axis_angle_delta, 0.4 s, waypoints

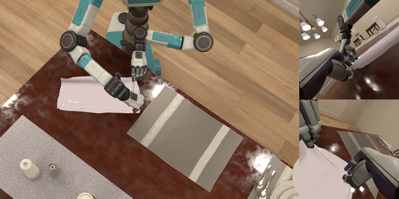R 563 -112 15, 0 -2 -100, 24 97 -2, 5, tips 12 25 122, 21 47 119, 4 44 122, -13 48 120, -28 50 106. L 427 -93 30, 61 -11 -79, -78 14 -62, 0, tips 18 -45 121, 21 -63 123, 3 -50 124, -12 -49 119, -28 -52 107. Camera 1191 -333 1557, -38 18 -91, 17 98 12

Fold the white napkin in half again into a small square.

right position: 0.0 0.0 -0.3; rotation: 0.80 0.29 -0.53 0.3; thumb: 0.0 0.0 0.0; index: 0.0 0.0 0.0; middle: 0.0 0.0 -0.1; ring: 0.0 0.0 0.0
left position: 0.0 0.0 0.0; rotation: 0.68 0.66 0.32 0.1; thumb: -0.3 0.1 0.0; index: 0.0 0.1 0.0; middle: 0.0 0.3 -0.1; ring: 0.0 -0.1 0.0; little: 0.0 0.0 0.0
